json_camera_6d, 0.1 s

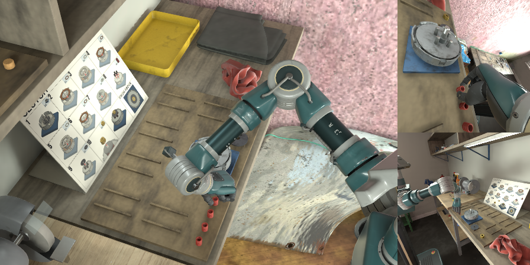R 46 179 1267, 0 68 73, 82 -42 38, 5, tips 15 31 125, 16 59 126, 6 44 74, -10 40 66, -21 39 60. Base. Camera 1084, 0 -68 -73
{"arm": {"position": [0.046, 0.179, 1.267], "rotation": [-0.565, -0.601, 0.565, 0.825, -0.416, 0.383], "gripper": 0.005, "thumb": [0.015, 0.031, 0.125], "index": [0.016, 0.059, 0.126], "middle": [0.006, 0.044, 0.074], "ring": [-0.010, 0.040, 0.066], "little": [-0.021, 0.039, 0.060]}, "base": [0.000, 0.000, 0.000]}

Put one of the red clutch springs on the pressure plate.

{"arm": {"position": [0.046, 0.179, 1.266], "rotation": [-0.565, -0.601, 0.565, 0.825, -0.416, 0.383], "gripper": 0.000, "thumb": [0.015, 0.035, 0.124], "index": [0.016, 0.055, 0.124], "middle": [0.006, 0.044, 0.074], "ring": [-0.010, 0.040, 0.065], "little": [-0.021, 0.039, 0.059]}, "base": [0.000, 0.000, 0.000]}
